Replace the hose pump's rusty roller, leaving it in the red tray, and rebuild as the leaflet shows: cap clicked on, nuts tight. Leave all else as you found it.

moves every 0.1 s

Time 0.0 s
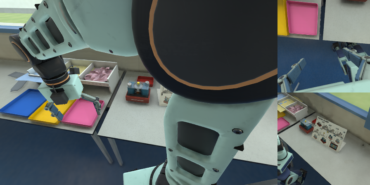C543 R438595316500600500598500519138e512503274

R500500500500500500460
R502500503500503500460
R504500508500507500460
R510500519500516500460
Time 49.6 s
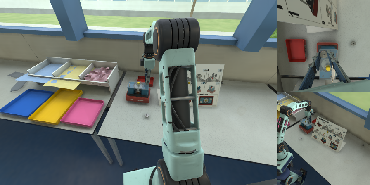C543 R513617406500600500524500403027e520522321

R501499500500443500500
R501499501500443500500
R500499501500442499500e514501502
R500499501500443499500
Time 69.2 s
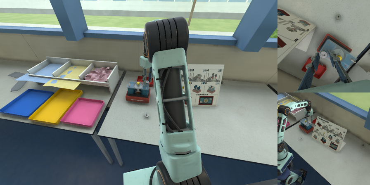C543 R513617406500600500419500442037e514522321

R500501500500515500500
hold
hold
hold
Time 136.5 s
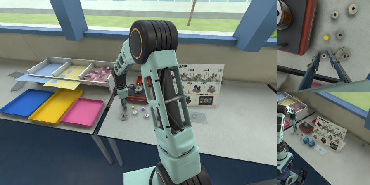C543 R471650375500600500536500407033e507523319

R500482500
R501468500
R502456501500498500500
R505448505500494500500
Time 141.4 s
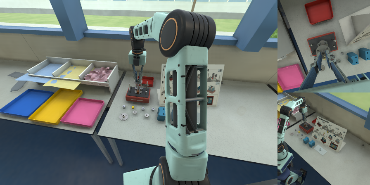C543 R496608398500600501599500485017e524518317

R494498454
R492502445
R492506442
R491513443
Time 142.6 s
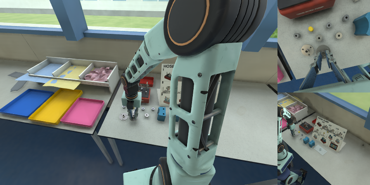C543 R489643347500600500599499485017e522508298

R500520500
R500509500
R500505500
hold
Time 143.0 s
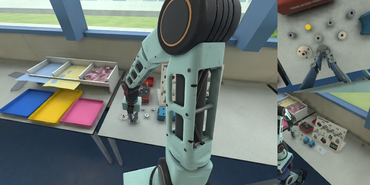C543 R489649347500600500599500485017e521510302

hold
R500501500500500500514
R500501500500500500512
hold
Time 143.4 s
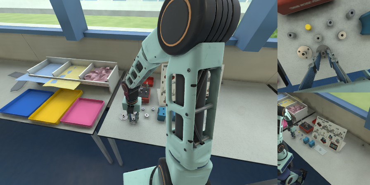C543 R489649347500600500599500485029e521510302

hold
R500496500
R500489500
R500478501
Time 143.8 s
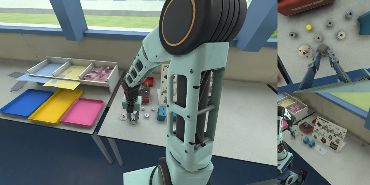C543 R489646347500600500599500485029e521509301

R501464502
R501453506501500500500
R501449512
R503450521502500500504
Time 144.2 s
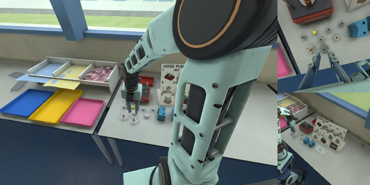C543 R490626351500600502599500485029e523505288

R504455530503500499500
R506462540504500499500
R507472548505500499500
R508481553506500499500
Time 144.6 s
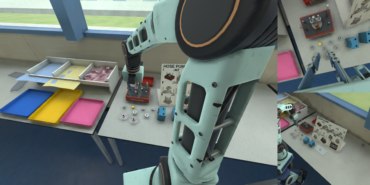C543 R492611369501600509599500485033e524505288

R508488555506500498500
R508495554506500498500
R507501551506500499500
R506504541506500499500
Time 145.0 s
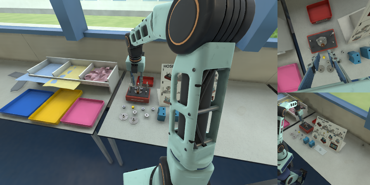C543 R495609391503599516599500485033e524509301

R504507527505500499500
R501506513
R501503505
R501501501
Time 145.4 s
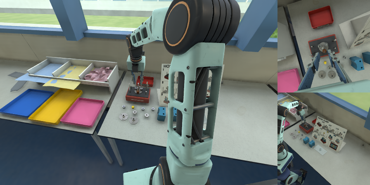C543 R496611397503598519599500485033e524512306

hold
hold
R500507500
R500515500
R500525500
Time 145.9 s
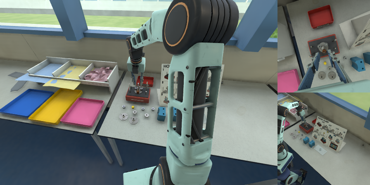C543 R496614397503598520599500485033e524512307

R500531500
R500534500
R500533500e501508514
R500524500
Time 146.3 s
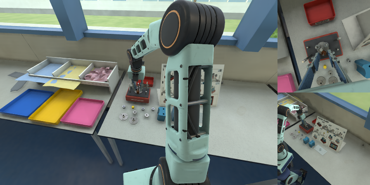C543 R496628397503598519599500485033e523515312

R501515500
R500508500
R500504500
R500502500
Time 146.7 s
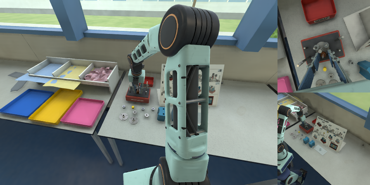C543 R496633397503598520599500484033e523517314

hold
hold
R500500500500500500476
hold
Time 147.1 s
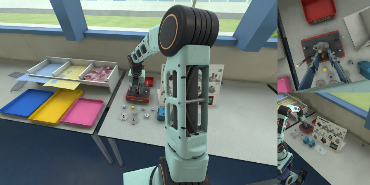C543 R496633397503598520599500485030e523517315

hold
hold
R500499500
hold
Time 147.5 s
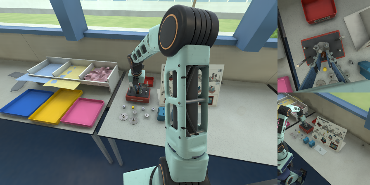C543 R496633397503598520599500485020e523517315

R500498500
R500493500
R500485500
R500475500
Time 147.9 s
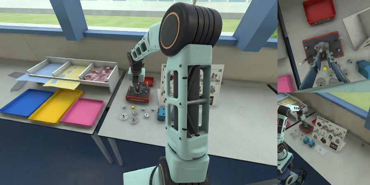C543 R496629397503598520599500485020e523516313

R500467499
R500464499
R500464499
R500471500
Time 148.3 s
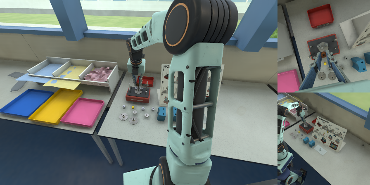C543 R496613396503598520599500485020e524512307

R500479501
R500491500
R500497500
hold
hold
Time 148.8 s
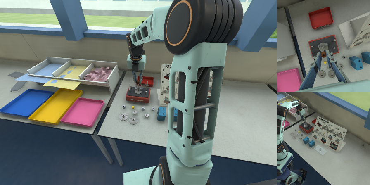C543 R496609397503598520599500485020e524511305

R502498507
R505495516
R510496531
R514499544
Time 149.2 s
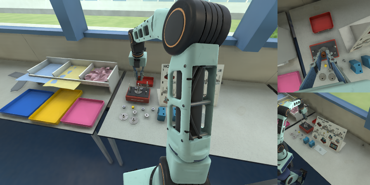C543 R499608406503598519599500485020e525514311

R517502554
R518505556
R518510555
R518516555
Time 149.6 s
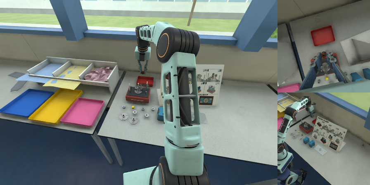C543 R507611430503598518599500484020e525529329

R516525552
R513533545
R509541534
R507545524
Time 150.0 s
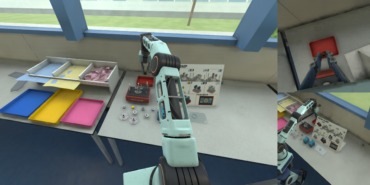C543 R512627447503598518599500484020e524553346

R504536513
R501522505
R500509501
R499504500
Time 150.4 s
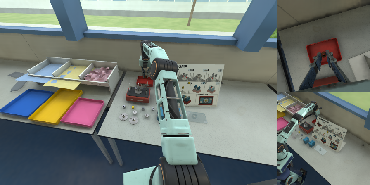C543 R513636449503598520599500484020e524560349

hold
hold
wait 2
R500507500
R499515500
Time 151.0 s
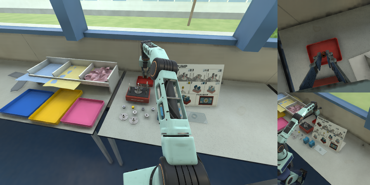C543 R513637449503598520599500484020e524560349

R499523500
R499525500
R500522501
R500516501
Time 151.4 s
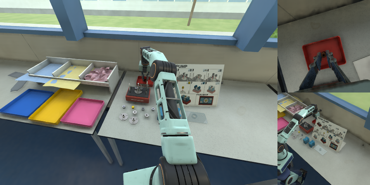C543 R512646449503598520599500484020e524563350

R500510500e504505502
R500505500
R501502500
hold
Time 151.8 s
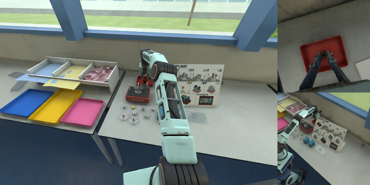C543 R512649449503598520599500484020e525564350

hold
R500500500500500500515
R500500500500500500513
R500500500
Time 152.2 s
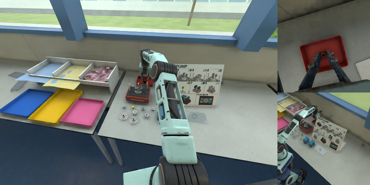C543 R512649449503598520599500484031e525564350

hold
R500495500
R500487500
R499478500
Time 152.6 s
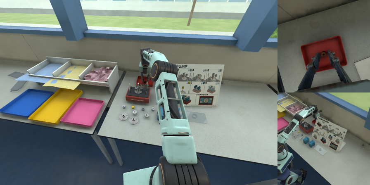C543 R512647449503598520599500484033e525563350

R499472499
R500466499501500500500
R501460498503500499500
R501454496505500499500
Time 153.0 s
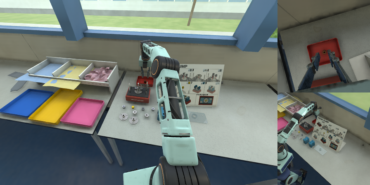C543 R512633449504597522599500484033e525556347

R500445493506500499500
R501441488507500499500
R501441485507500499500
R501441482507500499500
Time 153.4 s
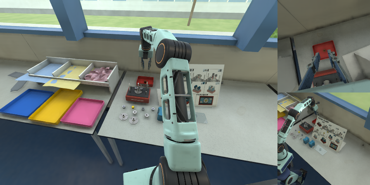C543 R513608445505594532599500484033e526536336

R501440479508500499500
R501443477508500498500
R501446478507500498500
R500456482506500499500
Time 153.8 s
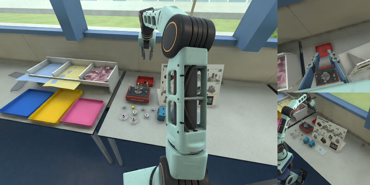C543 R513583435507590544599500485033e526519318

R500470487504500500500
R500485493
R500494498500500500500
hold
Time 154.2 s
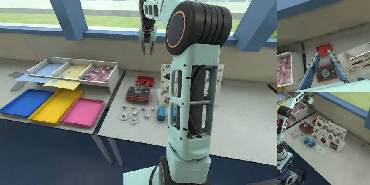C543 R513575432507588547599500485033e527515312

hold
hold
B500499498
B501495494
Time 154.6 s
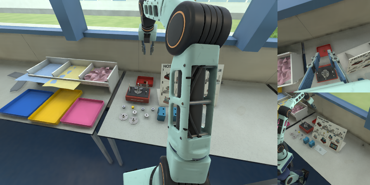C543 R513575432507588547599500485033e526515312

B502488488
B503482481
B504477474
B504473469
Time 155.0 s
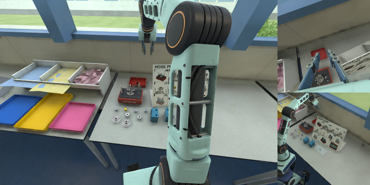C543 R513575432507588547599500485033e525515312

B505469466
B505466462
B505465461
B505465461
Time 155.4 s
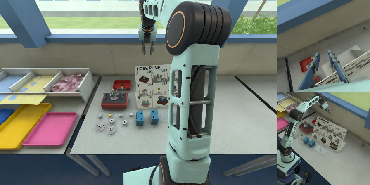C543 R513575432507588547599500485033e524515312

B505464461
B505467463
B505469464
B504473469
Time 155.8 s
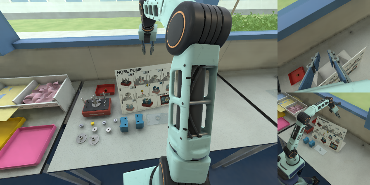C543 R513575432507588547599500485033e524515312

B503477475
B503482480
B502488486
B501494493
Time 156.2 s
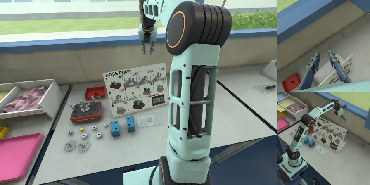C543 R513575432507588547599500485033e526515312

hold
hold
hold
hold
R501500500
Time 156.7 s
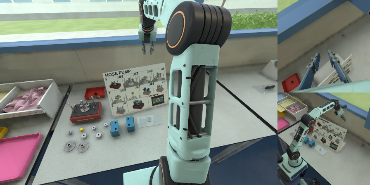C543 R513575432507588547599500485033e527515312

R507500500
R517500501
R532500502500499500500
R545500503
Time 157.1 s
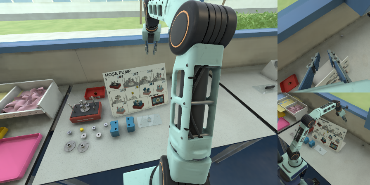C543 R520575432507588547599500485033e529515312

R554500503
R558500504500499500500
R558501504
R558504505500499500500
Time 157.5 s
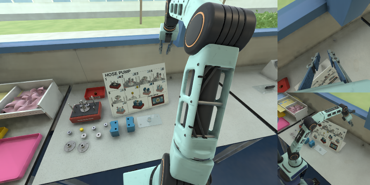C543 R544575434506588548599500487033e538516312

R557511508
R551518512500499500500
R543527516
R533534518
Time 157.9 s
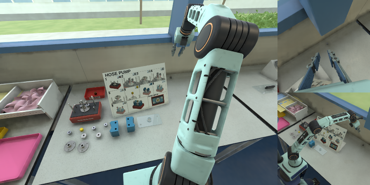C543 R566582439505588547599501488033e548523319

R523540521500500499500
R515543522
R508544523
R505546523
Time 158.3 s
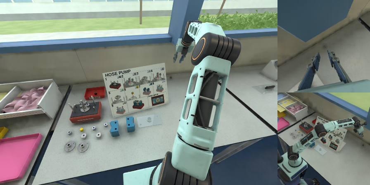C543 R574600448505588547599500488033e552534329

R502547523
R502546523
R502545523
R503545522
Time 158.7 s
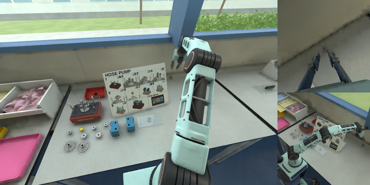C543 R575620458505588547599500488033e554549339

R503544521
R502541520
R501531516
R501519511
